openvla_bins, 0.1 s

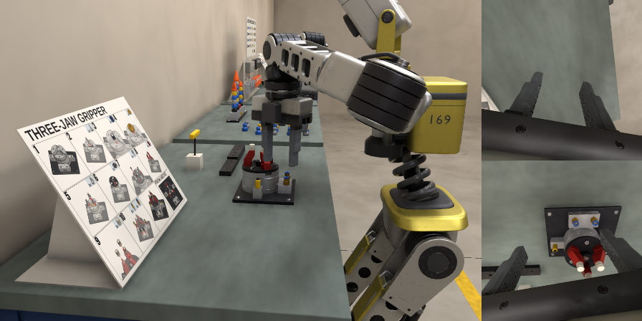R 158 -98 1210, -11 96 25, 7 26 -96, 96. L 79 -6 897, 0 96 26, 79 16 -60, 50. Base. Camera 1257, 0 -97 -26

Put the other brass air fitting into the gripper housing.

130 121 129 128 123 126 244 128 128 128 128 128 128 117 128 128 128
